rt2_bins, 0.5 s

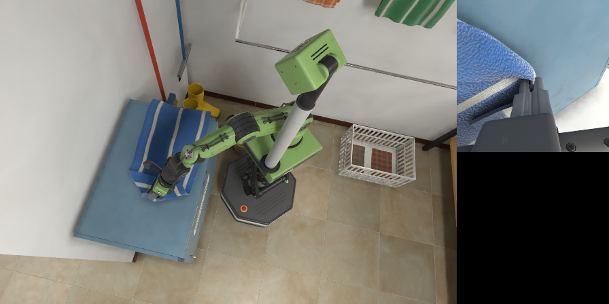R 67 648 1147, 5 60 -80, -63 64 44, 4. Camera -277 591 2282, 28 -25 -93, -54 -84 6

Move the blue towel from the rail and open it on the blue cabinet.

0 128 128 128 128 128 128 185
